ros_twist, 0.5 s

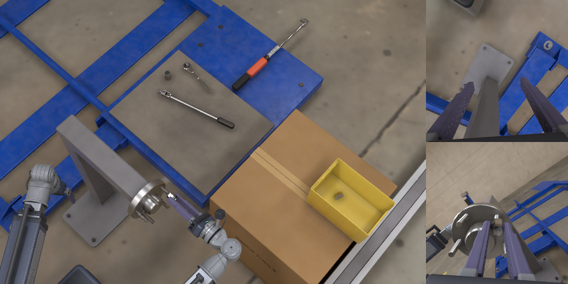R 606 47 628, 1 100 0, 77 -1 -64, 22. L 386 413 390, 0 0 -100, -58 81 0, 80. Camera 238 -427 2318, 32 28 -91, 67 -74 1

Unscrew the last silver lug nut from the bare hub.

right_twist: {linear: {x: -0.001, y: 0.000, z: 0.000}, angular: {x: 0.00, y: -0.42, z: 0.00}}
right_gripper: {position: 0.010}
left_twist: {linear: {x: 0.000, y: 0.000, z: 0.000}, angular: {x: 0.00, y: 0.00, z: 0.00}}
left_gripper: {position: 0.080}
